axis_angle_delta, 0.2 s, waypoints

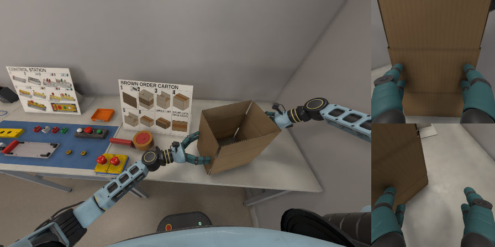R 493 -434 985, 33 52 -79, 84 -55 0, 112, tips 22 -75 127, 19 66 131, -19 66 131, -19 -66 131. L 394 -108 994, 19 -98 0, -98 -19 0, 112, tips 19 65 131, 19 -65 131, -19 -65 131, -19 66 131. Base. Head -6 50. Camera 130 -10 1485, 64 -7 -77, -10 -99 0

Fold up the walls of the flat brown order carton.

right position: 0.2 -1.7 0.8; rotation: 0.20 0.01 0.98 1.5; gripper: 10.9; thumb: -0.2 1.4 0.3; index: 0.0 -0.9 0.0; middle: 0.0 -0.9 0.0; ring: 0.0 0.9 0.0
left position: -0.4 1.8 0.7; rotation: 0.99 0.14 0.01 2.4; gripper: 10.1; thumb: 0.0 -0.9 0.0; index: 0.0 0.9 0.0; middle: 0.0 0.9 0.0; ring: 0.0 -0.9 0.0
base: 0.0 0.0 0.0
